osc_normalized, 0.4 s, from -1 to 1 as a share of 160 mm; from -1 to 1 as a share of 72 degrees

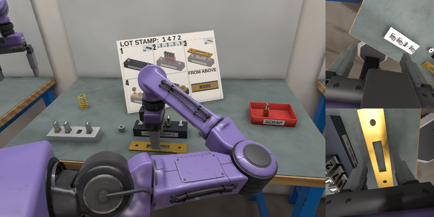R 359 -399 37, 0 0 -100, -92 38 0, 54. L 556 -6 249, 0 0 -100, 0 -100 0, 94. Camera -242 -290 519, 84 -19 -52, -25 -97 -5

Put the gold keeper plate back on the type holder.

[-0.003, 0.003, -0.040, 0.000, 0.000, 0.000, -0.22, 0.000, 0.000, 0.000, 0.000, 0.000, 0.000, -1.00]
